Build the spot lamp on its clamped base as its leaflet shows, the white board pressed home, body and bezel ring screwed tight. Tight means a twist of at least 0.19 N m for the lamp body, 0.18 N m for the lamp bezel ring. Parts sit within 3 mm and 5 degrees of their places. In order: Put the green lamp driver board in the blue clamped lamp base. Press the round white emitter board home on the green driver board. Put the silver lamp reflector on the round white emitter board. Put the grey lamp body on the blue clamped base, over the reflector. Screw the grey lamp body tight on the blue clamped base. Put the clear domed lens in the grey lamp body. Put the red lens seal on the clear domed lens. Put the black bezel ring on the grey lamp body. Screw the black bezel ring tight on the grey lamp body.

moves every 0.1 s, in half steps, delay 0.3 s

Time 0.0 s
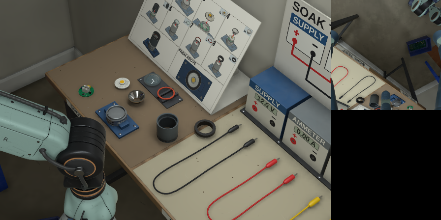C547 R469728387500600500421500561142t500418647i571541647m429541647e390629384

hold
B502498503
B508494510
B516489519
B523483528
B530478537
B536474544
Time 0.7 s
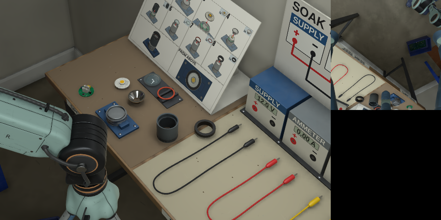C547 R472728391500600500419500559142t500418647i571541647m429541647e394629386

B541471549
B545468554
B547467557
B548467558
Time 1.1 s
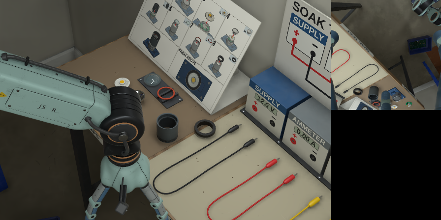C547 R487728410500600500412500548142t500418647i571541647m429541647e410629395

B547468556
B545469554
B541472550
B536475544
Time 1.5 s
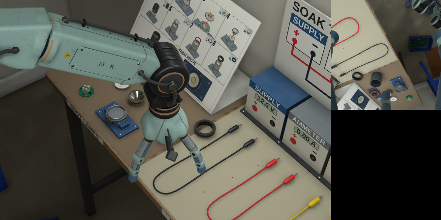C547 R504728440500600500405500532142t500418647i571541647m429541647e431629412

B531478538
B525482531
B517487521
B509493511
